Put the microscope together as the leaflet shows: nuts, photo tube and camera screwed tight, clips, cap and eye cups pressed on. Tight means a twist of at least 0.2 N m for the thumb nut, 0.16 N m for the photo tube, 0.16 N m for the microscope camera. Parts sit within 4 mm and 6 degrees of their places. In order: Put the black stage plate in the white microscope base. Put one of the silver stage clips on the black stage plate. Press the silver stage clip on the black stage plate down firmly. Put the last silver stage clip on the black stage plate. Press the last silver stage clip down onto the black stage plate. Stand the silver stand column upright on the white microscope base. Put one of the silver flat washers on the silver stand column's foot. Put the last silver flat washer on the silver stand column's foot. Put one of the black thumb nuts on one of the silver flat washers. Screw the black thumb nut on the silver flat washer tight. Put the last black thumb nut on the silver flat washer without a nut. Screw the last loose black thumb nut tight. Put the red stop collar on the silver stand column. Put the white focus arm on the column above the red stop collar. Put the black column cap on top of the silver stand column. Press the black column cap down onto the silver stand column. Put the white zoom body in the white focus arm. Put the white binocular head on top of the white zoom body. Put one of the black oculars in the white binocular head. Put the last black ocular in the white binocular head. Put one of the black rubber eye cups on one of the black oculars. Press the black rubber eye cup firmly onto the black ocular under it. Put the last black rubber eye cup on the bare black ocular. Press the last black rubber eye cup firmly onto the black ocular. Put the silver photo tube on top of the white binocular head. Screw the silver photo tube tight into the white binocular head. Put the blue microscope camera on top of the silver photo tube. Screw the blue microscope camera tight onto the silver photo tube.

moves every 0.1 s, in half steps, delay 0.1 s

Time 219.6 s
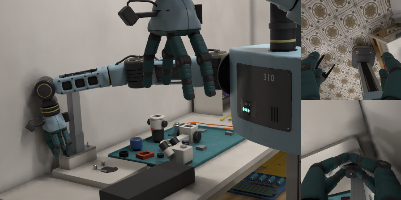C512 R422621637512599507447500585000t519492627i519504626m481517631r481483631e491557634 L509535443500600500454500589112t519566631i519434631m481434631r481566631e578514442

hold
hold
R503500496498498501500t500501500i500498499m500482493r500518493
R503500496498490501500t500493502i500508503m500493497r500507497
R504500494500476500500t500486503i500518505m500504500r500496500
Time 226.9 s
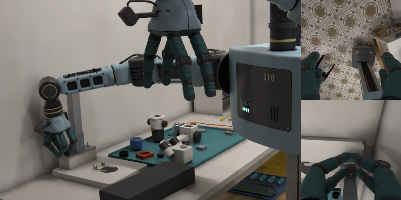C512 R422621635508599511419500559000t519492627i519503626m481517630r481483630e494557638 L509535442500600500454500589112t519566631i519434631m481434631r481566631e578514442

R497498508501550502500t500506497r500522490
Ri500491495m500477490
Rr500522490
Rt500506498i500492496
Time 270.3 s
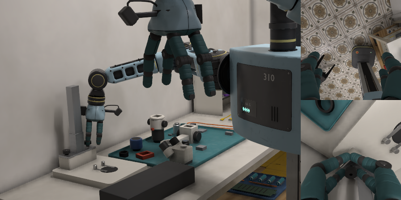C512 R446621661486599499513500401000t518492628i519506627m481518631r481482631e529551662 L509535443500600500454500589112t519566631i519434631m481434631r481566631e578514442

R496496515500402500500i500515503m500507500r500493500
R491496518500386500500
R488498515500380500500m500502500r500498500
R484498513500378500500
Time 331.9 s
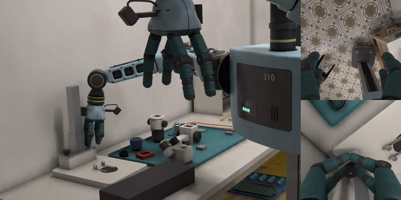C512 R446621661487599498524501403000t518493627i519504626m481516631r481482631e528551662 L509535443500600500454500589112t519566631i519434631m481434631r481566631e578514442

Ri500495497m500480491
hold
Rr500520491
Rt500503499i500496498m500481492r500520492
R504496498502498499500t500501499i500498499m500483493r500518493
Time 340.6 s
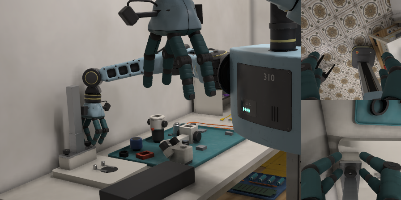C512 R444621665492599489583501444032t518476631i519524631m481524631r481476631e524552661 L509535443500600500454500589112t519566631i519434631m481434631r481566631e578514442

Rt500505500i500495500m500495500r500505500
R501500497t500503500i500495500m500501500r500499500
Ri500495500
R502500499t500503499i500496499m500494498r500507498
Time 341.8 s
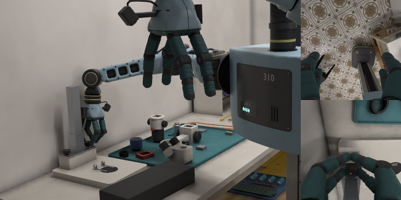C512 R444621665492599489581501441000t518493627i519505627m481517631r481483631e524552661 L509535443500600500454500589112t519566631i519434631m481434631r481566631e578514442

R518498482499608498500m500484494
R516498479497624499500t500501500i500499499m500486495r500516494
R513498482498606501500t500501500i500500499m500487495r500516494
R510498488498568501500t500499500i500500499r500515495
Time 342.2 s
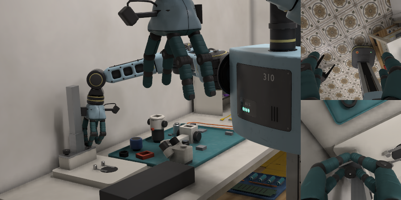C512 R446621662487599495540500408000t518493628i519506627m481516631r481481631e528552662 L509535443500600500454500589112t519566631i519434631m481434631r481566631e578514442

Ri500500501m500488496
Ri500500501r500514495
Rt500501500i500498500m500487495r500516494
Rt500502499i500497498m500485494r500517493
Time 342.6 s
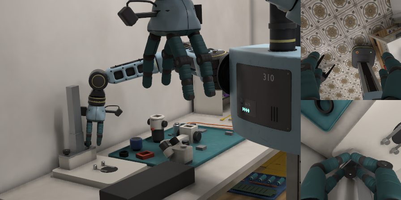C512 R446621661486599498512500401000t518492628i519507628m481517631r481481631e530551663 L509535443500600500454500589112t519566631i519434631m481434631r481566631e578514442

R504498500r500516494
R503498501502498499500t500497501i500503500m500491496r500511496
R503500501502494499500t500489503i500511503m500500499r500502499
R502500504502486499500t500485503i500517504m500506500r500495500
R503500505502474499500t500487502m500507500r500494500
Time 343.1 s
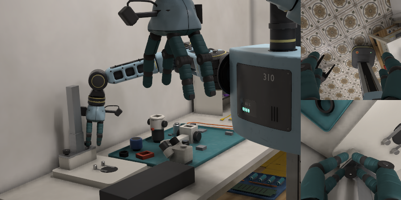C512 R446621661486599499513500401010t518486630i519512628m481518631r481481631e529551663 L509535443500600500454500589112t519566631i519434631m481434631r481566631e578514442

R498498510502442499500m500507500r500494500
R496496513502408499500m500503500r500497500
R490496516500384500500
R489498514500380500500
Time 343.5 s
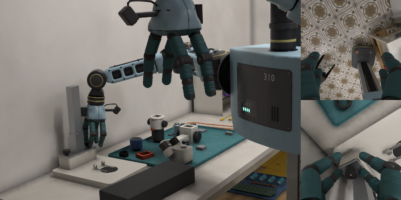C512 R446621663489599495547501412031t518476631i519523631m481525631r481475631e528551662 L509535443500600500454500589112t519566631i519434631m481434631r481566631e578514442

R492498511500412500500
R496498504501452502500
hold
hold
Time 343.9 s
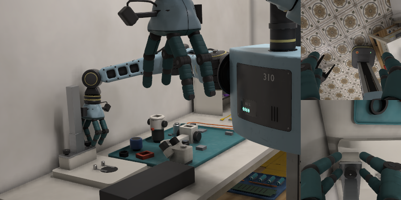C512 R444621665492599490582500443031t518476631i519523631m481524631r481475631e523552660 L509535443500600500454500589112t519566631i519434631m481434631r481566631e578514442

hold
hold
Rt500510500i500491500m500490500r500511500
R501496497498500501500t500507498i500490497m500490497r500511497
Rt500504500i500497500m500497500r500504500
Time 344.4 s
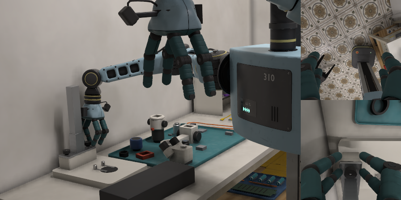C512 R444621665492599490583501444028t518478631i519522631m481523631r481477631e523552661 L509535443500600500454500589112t519566631i519434631m481434631r481566631e578514442

Rt500504501i500497501
Rt500503501m500502501
Rt500502500i500498500m500499500r500502499
Rt500509495i500486493m500484494r500518493
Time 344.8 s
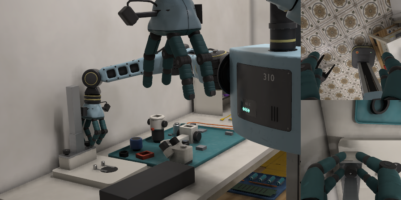C512 R444621664492599489583501444015t518485631i519516631m481520631r481480631e523552661 L509535443500600500454500589112t519566631i519434631m481434631r481566631e578514442

Rt500516491i500475486m500471486r500530485
Rt500515492i500477487r500529485
Rt500508496i500487493m500475488r500527487
R504496498500506500500t500507497
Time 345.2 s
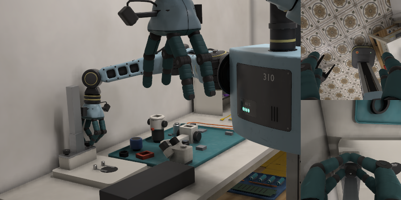C512 R444621664492599489583501444000t518493627i519504626m481517630r481483630e523552661 L509535443500600500454500589112t519566631i519434631m481434631r481566631e578514442

R504496500500516500500i500489494
R508496498500544500500
R513496491500578500500t500506497m500476489r500526488e523500511
R515496486500608500500i500490495m500476489r500525488e528500511
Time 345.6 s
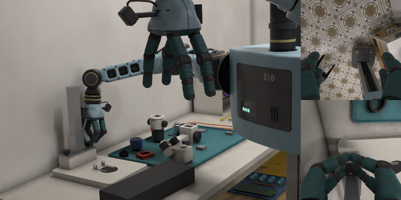C512 R444621664491599490577501436000t518493627i519504626m481517630r481483630e524552661 L509535443500600500454500589112t519566631i519434631m481434631r481566631e578514442

R515496481498622501500m500477489
R512496483498606501500r500524488
R507498487498568501500t500506498m500477490r500524489
Ri500491495
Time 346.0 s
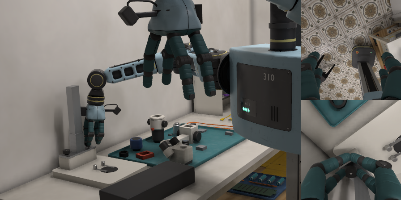C512 R446621662487599497525501403000t518493627i519504626m481517630r481483630e529552662 L509535443500600500454500589112t519566631i519434631m481434631r481566631e578514442

Rt500505498m500478490r500523489
R504496500i500492496r500523490
Rt500504498m500479491r500522490
Ri500493497m500480492r500521491
R504496500500498500500t500499500i500499500m500486495r500515494
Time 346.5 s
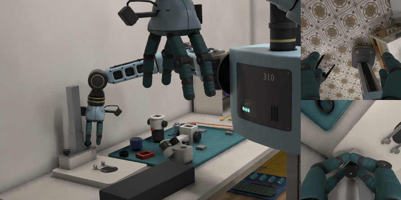C512 R446621661486599499512500401000t518493627i519504626m481517630r481483630e529551662 L509535443500600500454500589112t519566631i519434631m481434631r481566631e578514442

R507496501500494500500t500490502i500510503m500497498r500503498
R505496502500486500500t500484503i500518504m500505500r500494500
R504496504500474500500t500486503i500518504m500507500r500493500
R501496511500442500500m500507501r500493501
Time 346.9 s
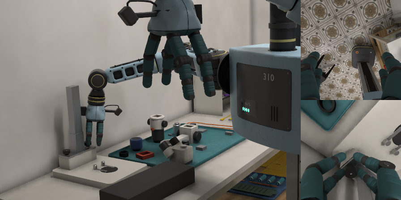C512 R446621661487599498516500401018t518481630i519515629m481520630r481480630e529551663 L509535443500600500454500589112t519566631i519434631m481434631r481566631e578514442

R496498515500408500500m500504501r500496501
R491500518500384500500m500501500r500499500
R488500515500380500500
R491498509501412502500m500499500
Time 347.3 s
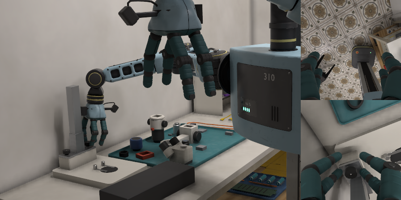C512 R445621664490599491563499422031t518476631i519524631m481525631r481475631e527552662 L509535443500600500454500589112t519566631i519434631m481434631r481566631e578514442

hold
hold
hold
hold
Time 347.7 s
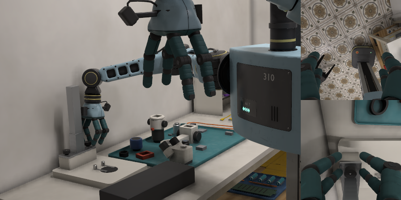C512 R444621665492599489583500444032t518476631i519524631m481524631r481476631e523552661 L509535443500600500454500589112t519566631i519434631m481434631r481566631e578514442

R502498499500500500500
hold
R502498499
hold
Rt500505500i500490500m500490500r500510500
R504500498
R504500498501500502500t500505500i500495500m500495500r500504500
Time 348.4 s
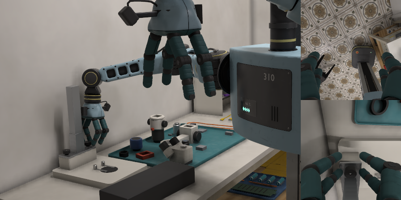C512 R444621665492599489583500444029t518477631i519522631m481522631r481477631e523552660 L509535443500600500454500589112t519566631i519434631m481434631r481566631e578514442

Rt500505500i500496500m500500499r500499500
Rt500505500i500498500m500500499
R502500499t500502499i500495498m500493498r500507498
Rt500508496i500485494m500482494r500519493
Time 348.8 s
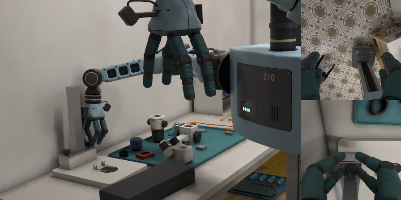C512 R445621665492599489583501444015t518484631i519515631m481518631r481479631e524552661 L509535443500600500454500589112t519566631i519434631m481434631r481566631e578514442

Rt500514493i500476488m500473488r500529487
Rt500515493i500477487m500471485r500531485
Rt500509496i500486492m500472486r500529486
Rt500507497i500489494m500474488r500527488
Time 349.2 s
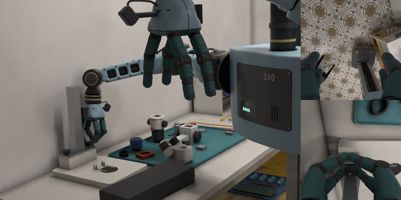C512 R444621665492599489583501444000t518491627i519502626m481516631r481482631e524552661 L509535443500600500454500589112t519566631i519434631m481434631r481566631e578514442

R503498496500508500500t500506498i500491495m500476489r500525489
R504498494500520500500t500505497i500492495m500477489r500524489
R506498490500552500500t500505498i500492496m500478490r500523490
R509498487500586500500t500504498i500493496e522498509
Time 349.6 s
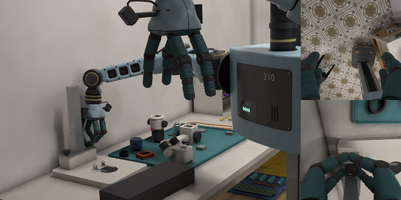C512 R445621664491599490579501438000t518491627i519502626m481516631r481482631e524552661 L509535443500600500454500589112t519566631i519434631m481434631r481566631e578514442

R511498481500612500500e527498509
R510500479498624501500
R507498483498600501500t500505498
R504498489498560501500
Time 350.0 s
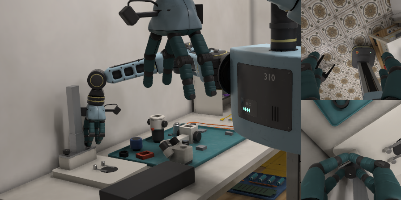C512 R446621662487599497529501404000t518491628i519502626m481516631r481482631e528552662 L510535443500600500454500589112t519566631i519434631m481434631r481566631e578514442

hold
hold
hold
hold
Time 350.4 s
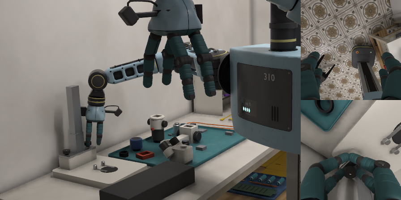C512 R446621661486599499512500401000t518491628i519502626m481516631r481482631e529551662 L509535443500600500454500589112t519566631i519434631m481434631r481566631e578514442

R502498499500500500500t500504499m500479491r500522491
R501498502500496500500t500499500i500502500m500487495r500514495
R499498503500488500500t500490503i500514504m500500499r500502499
R498498505500474500500t500486503i500521505m500507500r500495500
R496498511500442500500m500508500r500494500
R496498513500410500500m500507500r500494500
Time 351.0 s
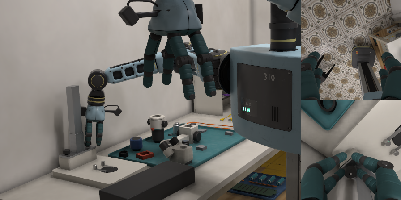C512 R446621661487599498518500402014t518482630i519513629m481519631r481480631e528551662 L510535443500600500454500589112t519566631i519434631m481434631r481566631e578514442

R493498517501386502500m500503500r500497500
R490498516501382502500r500499500
R492498511501412502500
hold
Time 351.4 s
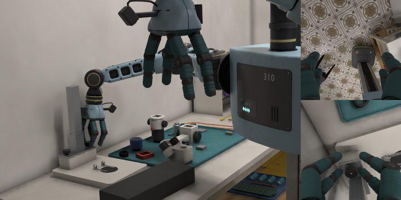C512 R444621664490599491568500427031t518477631i519523631m481525631r481475631e525552661 L509535443500600500454500589112t519566631i519434631m481434631r481566631e578514442

hold
hold
hold
hold
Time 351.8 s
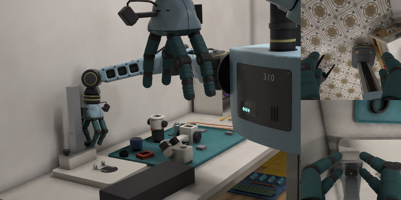C512 R444621664492599489582500443031t518477631i519524631m481525631r481475631e523553660 L509535443500600500454500589112t519566631i519434631m481434631r481566631e578514442

R505498502500498500500t500505500i500495500m500489500r500511500
R505496502
Rt500505500i500495500m500496500r500505500
R504496500t500505500i500495500m500501500r500500499
Rt500505500i500495500r500500499
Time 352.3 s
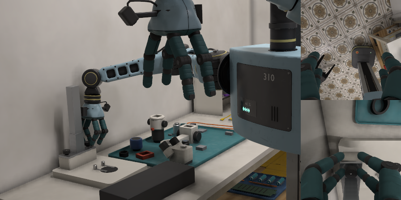C512 R444621665492599489583500444022t518481631i519519631m481519632r481481632e523552660 L509535443500600500454500589112t519566631i519434631m481434631r481566631e578514442

Rt500502499i500495498m500492498r500508498
Rt500508496i500485494m500481493r500519493
Rt500514493i500476488m500471487r500529487
Rt500514493i500478488m500470485r500531485
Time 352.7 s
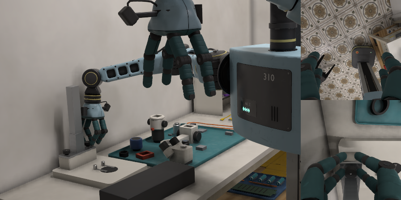C512 R444621665492599489583500444009t518487630i519512629m481518631r481482631e523552660 L509535443500600500454500589112t519566631i519434631m481434631r481566631e578514442

Rt500508496i500487492m500472485r500529485
R504496498502506499500t500506497i500491495m500474487r500527487
R505496497503518501500t500505498i500492496m500476488r500526488
R510496493503544501500t500504498i500493496m500476489r500525489
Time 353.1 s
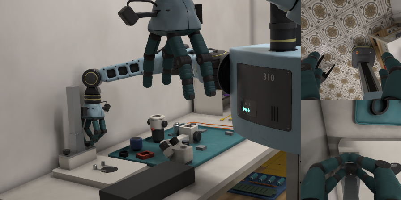C512 R444621665492599489582500443000t518492627i519503626m481517631r481483631e523552661 L509535443500600500454500589112t519566631i519434631m481434631r481566631e578514442

R513496487500578500500i500494496m500477489r500524489e523500511
R514496484498606501500t500504499i500494497m500478490
R512496480498622501500
R511496481498606501500r500524489
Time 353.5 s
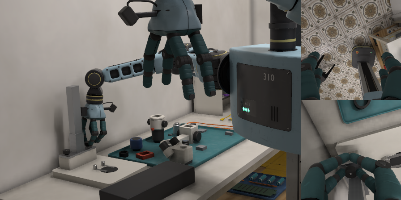C512 R445621663489599494556501417000t518492627i519504626m481517631r481482631e527552662 L509535443500600500454500589112t519566631i519434631m481434631r481566631e578514442

R507496487498568501500t500503498i500494497r500523490
Ri500495497m500479491r500523490
R501496497498512501500t500502499r500522491
Ri500496498m500480491
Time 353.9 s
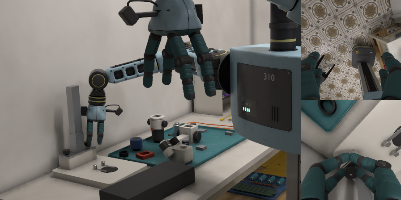C512 R447621661487599499513501401000t518492627i519504626m481517631r481483631e529551663 L510535443500600500454500589112t519566631i519434631m481434631r481566631e578514442

Rt500503499i500495497m500479491r500522490
hold
R497498499i500495498r500521491
R495498498501498502500t500499500i500501500m500485494r500515494
R490500498499494503500t500491502i500512503m500497498r500503498
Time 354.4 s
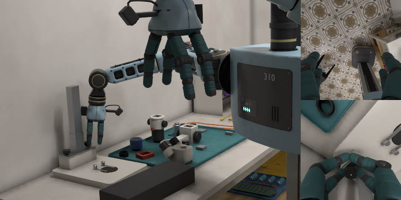C512 R447621661487599499512500401000t518491627i519504626m481517631r481483631e529551663 L510535443500600500454500589112t519566631i519434631m481434631r481566631e578514442

R491500500499486503500t500486504i500519505m500506500r500494500
R490500503499472503500t500487503i500518504m500507500r500493500
R493498508500440500500m500506500r500494500
R494498514500408500500
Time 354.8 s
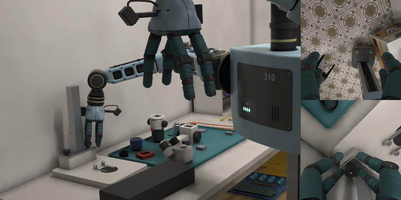C512 R445621661486599497522500402027t518478631i519521630m481523631r481477631e528551662 L509535443500600500454500589112t519566631i519434631m481434631r481566631e578514442

R493496517500384500500i500502501m500501500r500499500
R490496516501382502500
R492498511501412502500
R496498504
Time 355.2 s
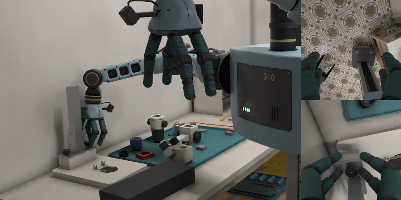C512 R444621664491599490574500433032t518476631i519524631m481525631r481475631e524552661 L510535443500600500454500589112t519566631i519434631m481434631r481566631e578514442

hold
hold
hold
hold
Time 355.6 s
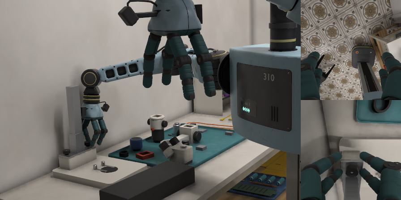C512 R443621664492599489583500444032t518476631i519524631m481525631r481475631e522552660 L509535443500600500454500589112t519566631i519434631m481434631r481566631e578514442

R507498501t500510500i500494500m500489500r500510500
R510496502
R510496502503500501500t500505500i500494500m500495500r500505500
R505496502t500503500i500494500m500502500
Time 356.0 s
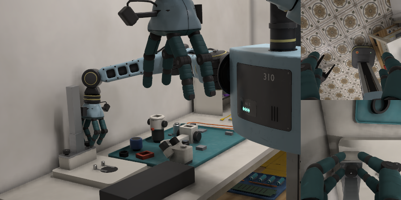C512 R444621665492599489583501444019t518484631i519520631m481519632r481481632e523552660 L509535443500600500454500589112t519566631i519434631m481434631r481566631e578514442

Rt500502499i500497499m500495498r500506498
Rt500507497i500490496m500486495r500514495
Rt500512495i500483492m500478491r500522491
Rt500513495i500481491m500474489r500526489
